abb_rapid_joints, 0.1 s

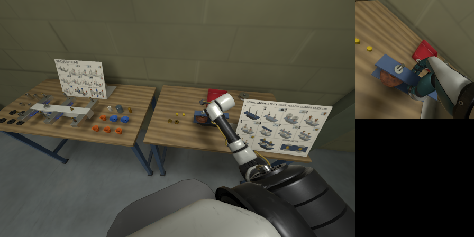R joints 8 31 103 11 -78 35, 472 -435 105, 0 0 -100, 87 -49 0, 35, tips 15 21 124, 24 71 126, 7 71 125, -10 41 57, -21 41 52. Torso joints 443. Base. Head -22 50. Camera 63 -34 692, 59 -24 -77, -37 -93 0
MoveAbsJ [7.6,31.5,102.6,11.5,-77.6,35.2], vmax, fine, tool0;
g_MoveTo 34.8;
Set_thumb [15.1,21.2,124.3];
Set_index [23.7,70.9,125.7];
Set_middle [6.5,71.1,125.3];
Set_ring [-9.7,41.2,57.1];
Set_little [-21.4,40.8,51.7];
Set_torso [443.3];
Set_base [0.0,0.0,0.0];
Set_head [-22.0,50.0];

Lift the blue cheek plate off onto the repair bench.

MoveAbsJ [7.9,31.6,102.8,11.7,-78.1,35.1], vmax, fine, tool0;
g_MoveTo 19.9;
Set_thumb [16.1,41.0,119.2];
Set_index [22.5,58.9,122.6];
Set_middle [6.2,61.7,122.3];
Set_ring [-9.8,41.3,57.1];
Set_little [-21.1,40.7,51.8];
Set_base [0.1,-0.2,0.0];
